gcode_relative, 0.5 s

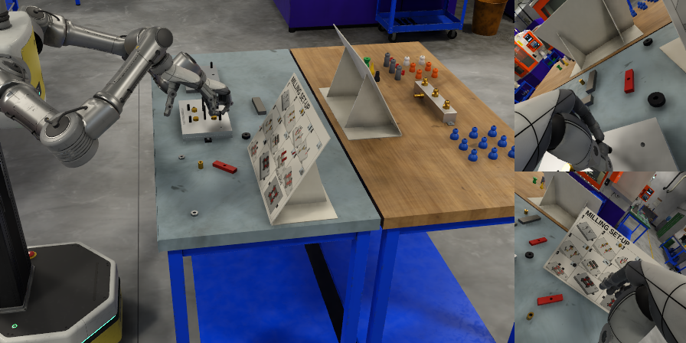R 580 -302 260, 0 0 -100, 100 0 0, 104, tips 9 -10 133, 25 112 135, 7 113 135, -11 113 131. L 703 59 51, 5 2 -100, -94 -34 -5, 0, tips 18 -41 122, 19 -61 124, 7 -48 69, -11 -46 62. Base. Camera 514 -1835 1035, 14 83 -54, 99 -17 0

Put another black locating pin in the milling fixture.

T2 G91 G1 X-0.8 Y-0.2 Z-3.0
T2 M100 (thumb) -1.0 -0.6 -0.3
